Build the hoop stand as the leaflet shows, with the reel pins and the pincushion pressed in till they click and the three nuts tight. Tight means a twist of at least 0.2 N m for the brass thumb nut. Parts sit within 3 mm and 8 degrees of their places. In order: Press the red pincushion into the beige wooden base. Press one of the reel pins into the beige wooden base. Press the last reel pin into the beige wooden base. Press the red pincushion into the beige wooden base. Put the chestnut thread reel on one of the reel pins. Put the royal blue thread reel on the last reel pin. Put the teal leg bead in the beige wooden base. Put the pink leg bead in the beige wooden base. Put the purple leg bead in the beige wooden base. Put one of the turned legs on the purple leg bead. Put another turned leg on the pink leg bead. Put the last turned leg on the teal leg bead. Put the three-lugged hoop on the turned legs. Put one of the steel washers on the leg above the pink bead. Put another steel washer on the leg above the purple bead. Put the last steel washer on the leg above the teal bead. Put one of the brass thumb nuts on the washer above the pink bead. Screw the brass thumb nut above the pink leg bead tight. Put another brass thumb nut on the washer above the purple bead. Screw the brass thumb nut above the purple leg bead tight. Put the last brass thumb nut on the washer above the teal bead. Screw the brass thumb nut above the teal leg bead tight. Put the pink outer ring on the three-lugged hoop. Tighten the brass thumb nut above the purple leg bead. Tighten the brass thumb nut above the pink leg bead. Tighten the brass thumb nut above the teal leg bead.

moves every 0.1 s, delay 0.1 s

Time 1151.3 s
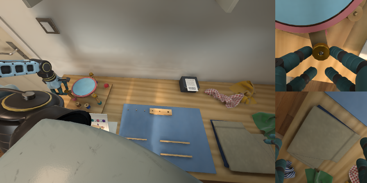C557 R635604250500600500449500586112t519434631i519566631m481566631r481434631e614543176 L377642343491600498512500401023t519519632i519479631m481487631r481513631e385538285 E529557

Lm500505500r500495500
Lm500505500r500495500
Li500502500m500501500r500499500
Lt500496498i500508497m500505497r500495497
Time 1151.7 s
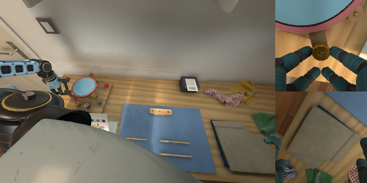C557 R635604250500600500449500586112t519434631i519566631m481566631r481434631e614543176 L377642343491600498512500401023t519519631i519480632m481493631r481507631e385538285 E529557

Lt500492497i500513495m500510494r500490494
Lt500490497i500516494m500513493r500487493
hold
Li500514495
hold
hold
Lt500485494i500523490m500519489r500480489
Lt500479490i500532483m500528481r500472481
Lt500478490i500533482m500529480r500471480
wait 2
L500499500500505500500
L500499500500509500500
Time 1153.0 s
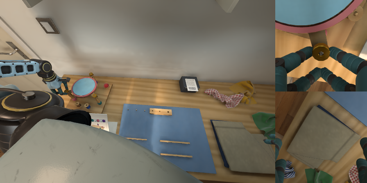C557 R635604250500600500449500586112t519434631i519566631m481566631r481434631e614543176 L377642343491600498512500401018t519517630i519482631m481495630r481505630e385538285 E529557

L500499500500508500500
hold
hold
hold
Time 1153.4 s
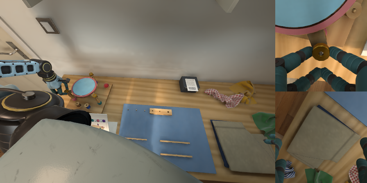C557 R635604250500600500449500586112t519434631i519566631m481566631r481434631e615543176 L377642343490600499504499400018t519517630i519482631m481495630r481505630e385538285 E529557

L500499499500503500500
L500499499500505500500
hold
hold
hold
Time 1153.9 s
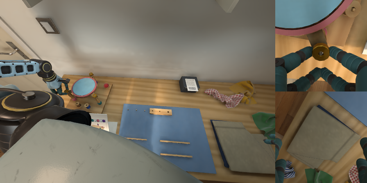C557 R635604250500600500449500586112t519434631i519566631m481566631r481434631e615543176 L377642343490600499500499400018t519517630i519482631m481495630r481505630e385538285 E529557

L500499499500503499500
L500499500500505499500
L500499500500505500500
hold
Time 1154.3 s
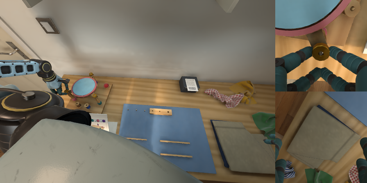C557 R635604250500600500449500586112t519434631i519566631m481566631r481434631e614543176 L376642343491600500497499400018t519517630i519482631m481495630r481505630e385538285 E529557

hold
hold
L500499499500503500500
L500499499500504500500
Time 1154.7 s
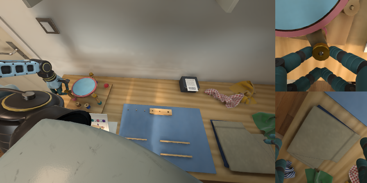C557 R635604250500600500449500586112t519434631i519566631m481566631r481434631e614543176 L376642343490600500495499400018t520517630i519482631m481495630r481505630e385538285 E529557

L500499499500504500500
hold
hold
hold
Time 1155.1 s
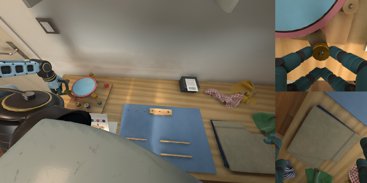C557 R635604250500600500449500586112t519434631i519566631m481566631r481434631e614543176 L376642343490600500492499400018t520517630i519482631m481495630r481505630e385538285 E529557

L500499499500503500500
L500499499500504500500
L500499499500504500500i501533482
Li501533482
Li501533481
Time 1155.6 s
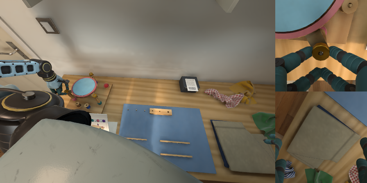C557 R635604250500600500449500586112t519434631i519566631m481566631r481434631e614543176 L376642344490600500489499401018t520517630i519482631m481495630r481505630e385538285 E529557

Li501533481
Li502533482
Lt499484493i501526488m500522486r500478486
Lt500494498i500509497m500508496r500492496
Lt500501500i500499500m500499500r500501500
Lt500503500i500497500m500497500r500503500
Lt500505500i500496500m500495500r500505500
Lt499510501i500492500m500484501r500516501
